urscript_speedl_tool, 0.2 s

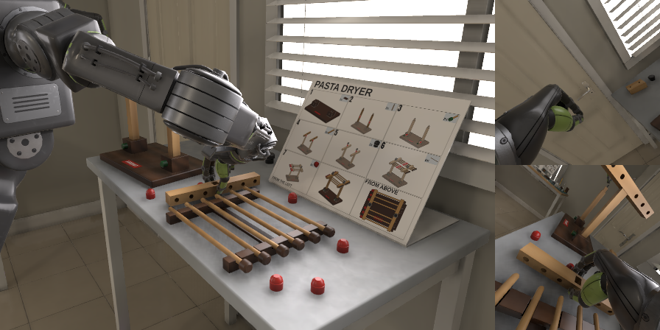R -79 373 929, -17 96 24, -54 -29 79, 24, tips 15 27 124, 23 65 125, 6 65 125, -10 40 61, -21 39 55. L -477 63 1410, 36 91 21, -79 42 -45, 0, tips 14 -45 124, 17 -53 125, 6 -45 63, -10 -43 56, -22 -42 51. Base. Camera 401, 0 33 95, 100 0 0

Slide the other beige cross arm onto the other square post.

speedl(in_tool([0.012, 0.047, -0.145, 0.00, 0.00, 0.00]), a=5) # right
rq_move(232) # right
set_thumb([0.000, 0.000, 0.000]) # right
set_index([0.000, 0.000, 0.000]) # right
set_middle([0.000, 0.000, 0.000]) # right
set_ring([0.000, 0.000, -0.005]) # right
set_little([-0.003, -0.002, -0.008]) # right
speedl(in_tool([0.001, -0.001, 0.000, 0.00, 0.00, 0.00]), a=5) # left
rq_move(255) # left
set_thumb([0.000, 0.000, 0.000]) # left
set_index([0.000, 0.000, 0.000]) # left
set_middle([0.000, 0.000, 0.000]) # left
set_ring([0.000, 0.000, 0.000]) # left
set_little([0.000, 0.000, 0.000]) # left
set_base([0.000, 0.000, 0.00])
